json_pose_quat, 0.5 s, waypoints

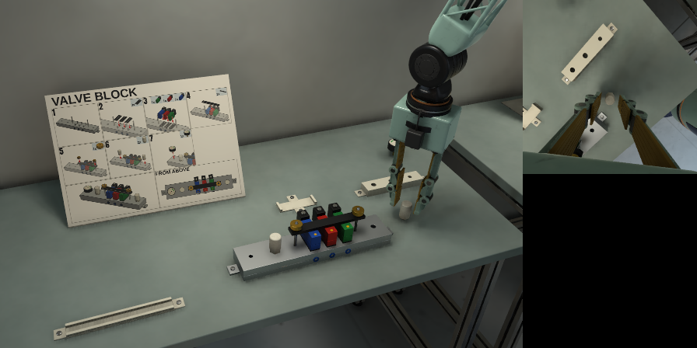R 269 -460 62, 0 0 -100, -59 81 0, 45. Camera 928 338 823, -28 -76 -58, -94 34 1
{"arm": {"position": [0.269, -0.460, 0.062], "rotation": [0.001, -0.308, 0.951, 0.000], "gripper": 0.045}}

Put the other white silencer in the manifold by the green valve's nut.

{"arm": {"position": [0.269, -0.460, 0.061], "rotation": [0.001, -0.309, 0.951, -0.001], "gripper": 0.000}}
